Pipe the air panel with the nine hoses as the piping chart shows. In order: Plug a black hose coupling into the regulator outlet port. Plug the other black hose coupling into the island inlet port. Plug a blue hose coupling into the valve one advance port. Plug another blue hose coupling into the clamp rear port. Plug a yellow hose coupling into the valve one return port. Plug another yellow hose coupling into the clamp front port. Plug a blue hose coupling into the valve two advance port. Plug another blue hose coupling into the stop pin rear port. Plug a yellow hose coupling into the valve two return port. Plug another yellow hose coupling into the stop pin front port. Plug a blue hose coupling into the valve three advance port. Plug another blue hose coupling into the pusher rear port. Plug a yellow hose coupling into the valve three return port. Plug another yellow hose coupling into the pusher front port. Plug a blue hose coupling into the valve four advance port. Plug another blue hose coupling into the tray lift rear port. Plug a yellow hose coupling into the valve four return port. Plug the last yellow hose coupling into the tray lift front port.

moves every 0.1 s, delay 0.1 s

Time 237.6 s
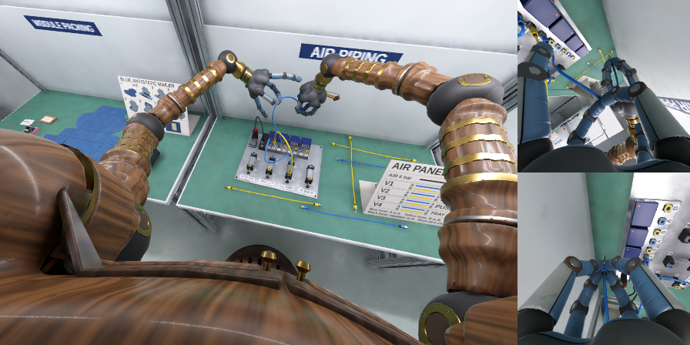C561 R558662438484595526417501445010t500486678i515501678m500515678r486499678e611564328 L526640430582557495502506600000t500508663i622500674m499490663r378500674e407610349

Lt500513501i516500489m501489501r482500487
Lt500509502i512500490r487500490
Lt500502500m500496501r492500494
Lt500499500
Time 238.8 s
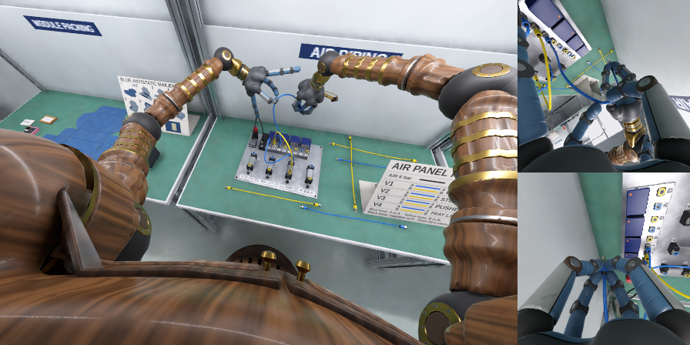C561 R553655435486594531407498463010t500486678i515501678m500515678r486499678e613555327 L521636431582557495501506600019t500520663i646500658m500480663r354500658e403608348

R484476488501517504500 L475477500499498501500
R484478488501517504500 L473478501497497502500e488483502
R482481486501518504500t500517490i475500484m500476484r525501484 L473481501495496504500
R477486484501518504500e488481502 L473486501494494506500
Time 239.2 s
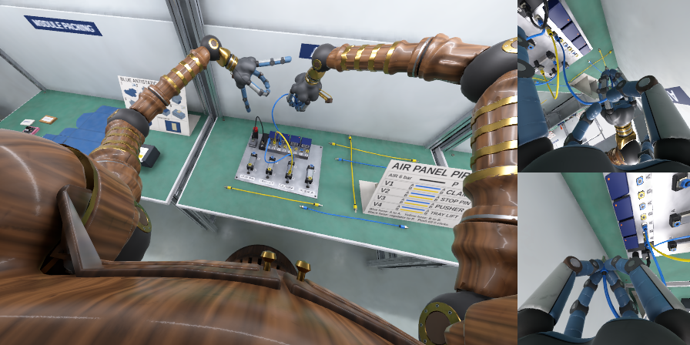C560 R546646430490593536401493489010t500486678i515501678m500515678r486499678e613544326 L509627431580560497496510599019t500520663i646500658m500480663r354500658e396602347

R473491481501517504500e484483504 L473491501493491508500
R468495479500517504500e481487505 L473497500491489509500
R466498477500518504500e478491507 L474500500490489509500
R465499476501518504500e476492508 L474501501490489510500
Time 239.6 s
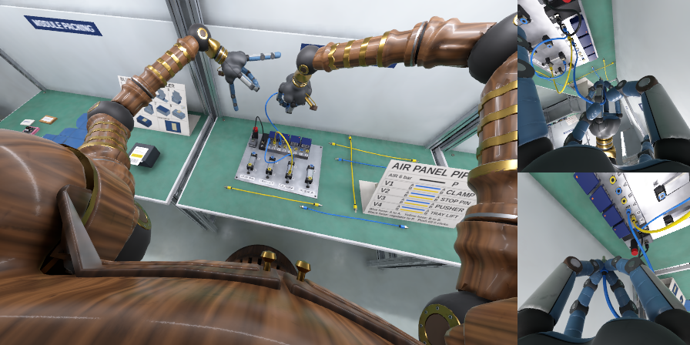C560 R534643423493592539402488512010t500486678i515501678m500515678r487499678e608537326 L498625432573568500481520596019t500520663i646500658m500480663r354500658e390596346

R465499476501517504500e478497508 L474501501490488510500
R465499476501517504500e483510509 L475501501490488510500
R465499477501518504500t500516490i476499484m500477485r524501484e481513510 L475501501490489510500
R466500477501518504500e475507510 L475501501490489510500
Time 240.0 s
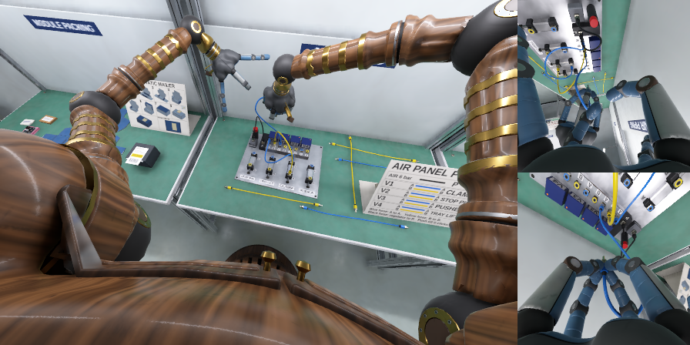C560 R517643412500591542411481541010t500486678i515501678m500515678r487499678e597536330 L484627433561579501458532585019t500520663i646500658m500480663r354500658e385586345

R465499477501518504500e470502509 L475501501490488510500
R465499476501518504500 L474501501490488510500
R465499477501517503500 L474501501491489510500
R468503478501516503500 L475501501491489510500e505481506
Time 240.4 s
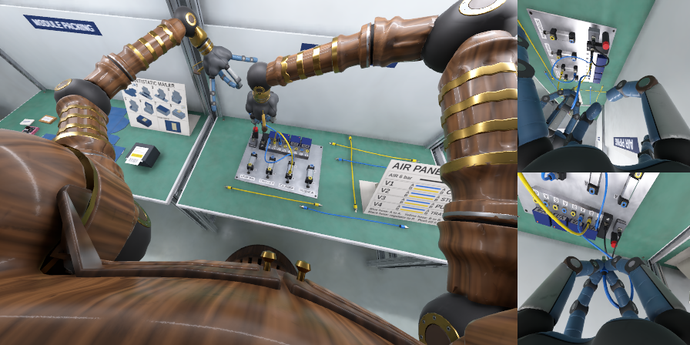C560 R502643402506590542427475563010t500486678i515501678m500515678r487499678e585536333 L472628434550587498439537570019t500520663i646500658m500480663r354500658e383578346

R473510482501516504500 L476501501490488510500e507481507
R482521487501514503500 L475501501490488510500e509484508
R490534492501512503500 L475502501490489510500e511485509
R497543497501511503500e484531507 L475502502490489510500
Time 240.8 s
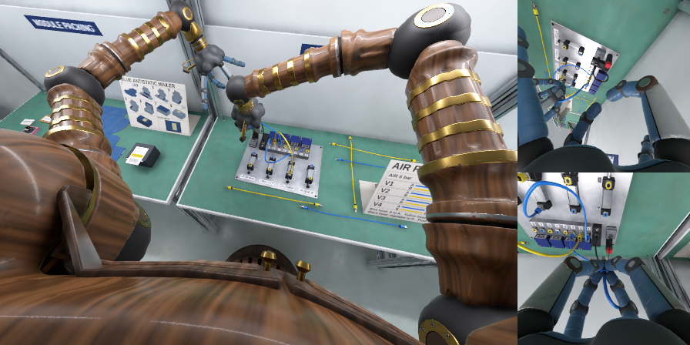C560 R493653396511590542444471577010t500486678i515501678m500515678r487499678e574543336 L460630435538592492422537551019t500520663i646500657m500480663r354500658e385571348

R502550499501510502500e487536506 L475501502490488511500
R503551499501509502500e489539505 L475501501490488511500
R504549499501508502500e488539504 L476501501491489510500
R503544500501507502500e489534502 L479501501492491508500
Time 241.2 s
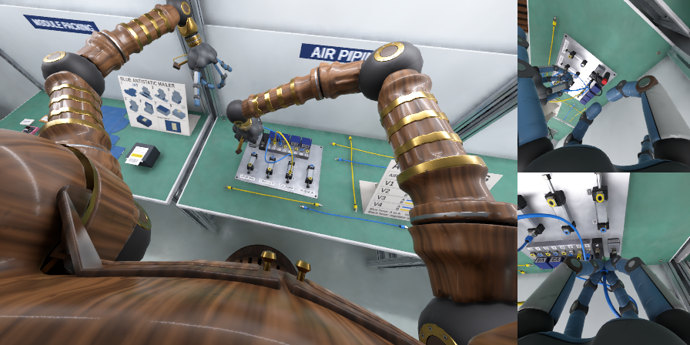C561 R494675396515590540457469585010t500486678i515501678m500515678r487499678e569558338 L448631436526595483410530530019t500520663i646500657m500480663r354500658e389565350

R502538499501505502500 L484500500494493506500
R501529499501503501500 L488500499495495505500
R501521498 L492500499497496504500
R501514498
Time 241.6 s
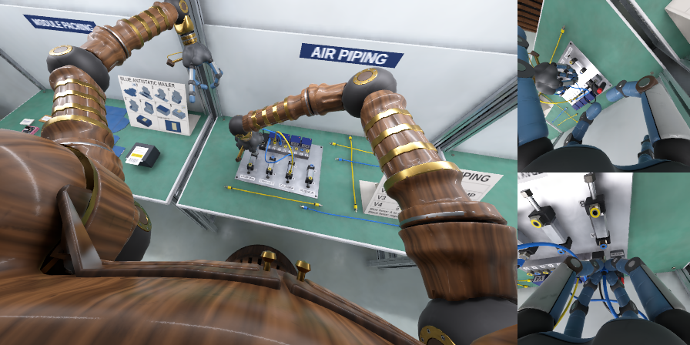C561 R494690396516590540462468587010t500486678i515501678m500515678r487499678e566569338 L442631436522595477405526519019t500520663i646500657m500480663r354500658e392564352

R501508499 L501499498500500501500
hold
hold
hold
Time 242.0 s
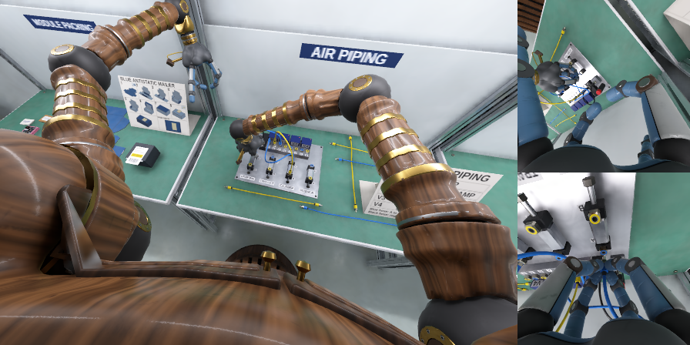C560 R494692397516590540462468587010t500486678i515501678m500515678r487499678e566571338 L442631436521595477405525519019t500520663i646500657m500480663r354500658e393563352

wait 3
R502499499 L501498498
Re497501500
hold
L501499497
hold
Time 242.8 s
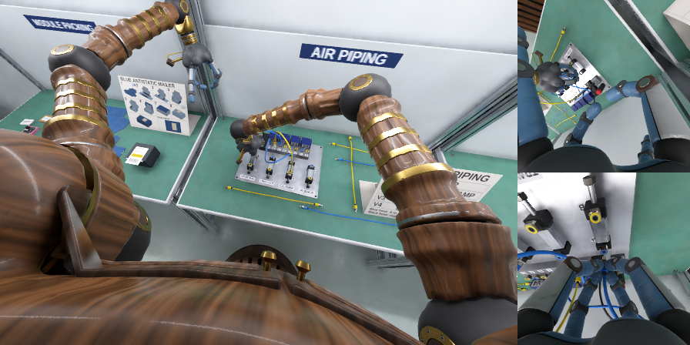C560 R494692397516590540462468587010t500486678i515501678m500515678r487499678e565570338 L442631436521595477405525519019t500520663i646500658m500480663r354500658e392564352

hold
R501502499
R500506499
R500508499499500500500
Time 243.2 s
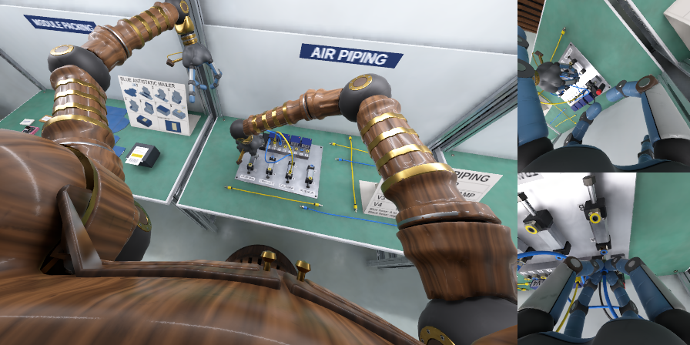C560 R494693397516590540462468587010t500486678i515501678m500515678r487499678e565572338 L442631436521595477405525519019t500520663i646500657m500480663r354500658e392564352

R501506499
R501505499
R501505499
R501503498
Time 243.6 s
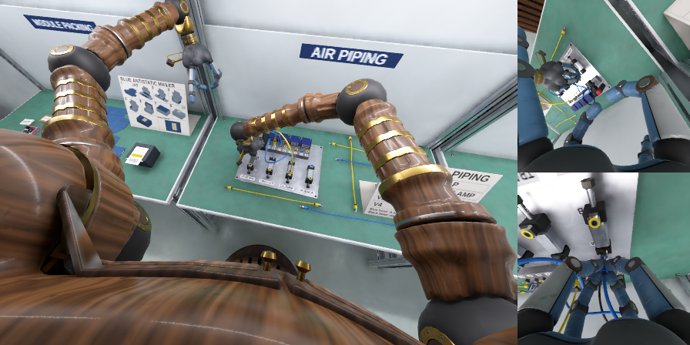C560 R494696397516591539462469587010t500486678i515501678m500515678r487499678e564574338 L442631436521595477405525519019t500520663i646500658m500480663r354500658e392564352

R501502498
L501499499
Ri475499484m500476484r525501484
Rt500518489i473499482m500474483r527501482
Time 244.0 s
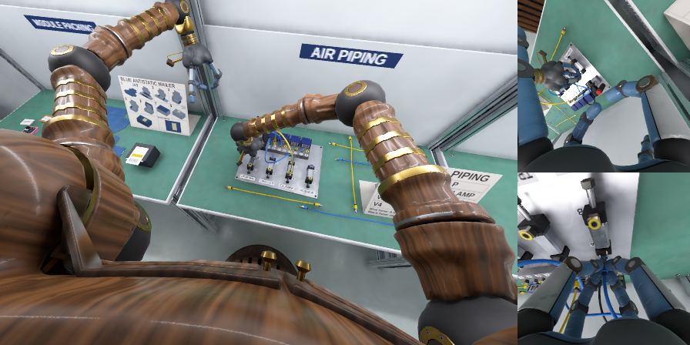C560 R494696397516591539462469587010t500486678i515501678m500515678r487499678e564574338 L442631436521595477405525519019t500520663i646500658m500480663r354500658e393564353

R501506498t500525483i463499472m500464473r536501472
R501510498t500526482i462499471m500463472r537501471e491508500
R501514499
R501517499500500500500m500463471
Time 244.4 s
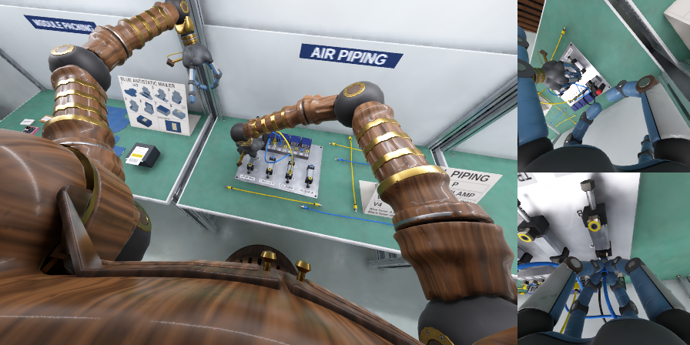C560 R494698397516590540462469587009t500487677i514503678m500515678r487498678e563575338 L442631436521595477405525519019t500520663i646500658m500480663r354500658e392564353

R501516499i463497471r537502471
hold
R501507500
R501502500
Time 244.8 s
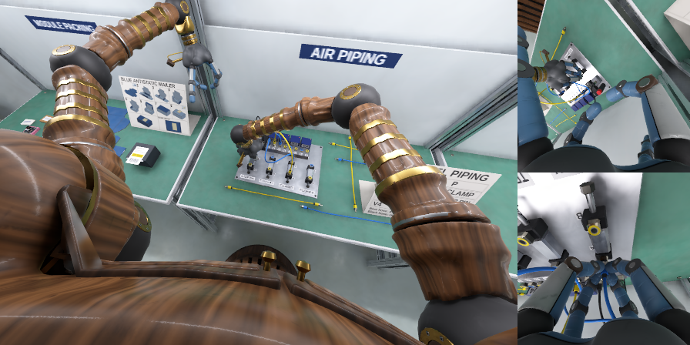C560 R494700398516590540462468587008t500489676i513505677m499516678r487498678e563576339 L442631437521595477405525519019t500520663i646500657m500480663r354500658e393564354

R501501500
hold
R501501499
hold
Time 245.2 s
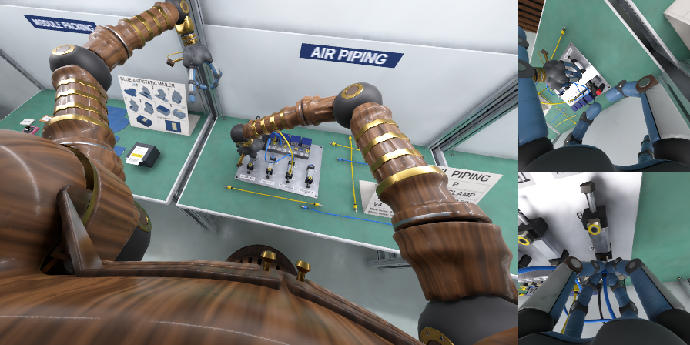C560 R494699397516591539462469587008t500488676i513504677m500516678r487498678e563576338 L442631436521595477405525519019t500520663i646500657m500480663r354500658e393564353

Ri464496472
Rt500518488i471496479m501469478r530502478 L498493497
Rt500504496i489496492m500487491r511502491 L495486495
Rt500491502i506496501m500504500r494502500 L492477492500500501500
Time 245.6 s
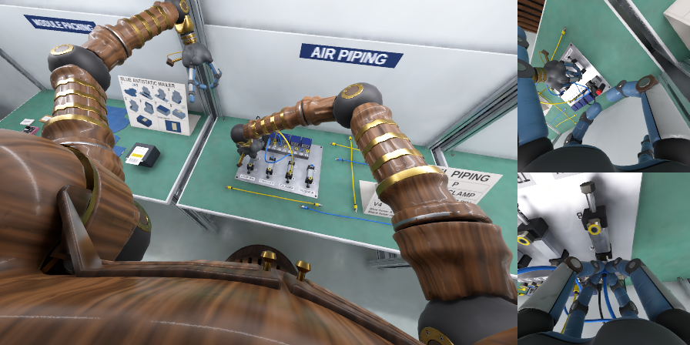C560 R494699397516591539462469587008t500488676i513504677m500516678r487498678e563576338 L441629436521595477405525519019t500520663i646500657m500480663r354500658e391562352

Rt500489503i510496502m500507501r490502502 L489470490
R501497499t500488503i511495502m501508501r489503502 L485461487499500501500e493479494
R501491499t500494501i508497502m501507501 L483454485499500502500e493475493
R500484497t500499500i503500501m500502501r498501501 L481449484e494474494
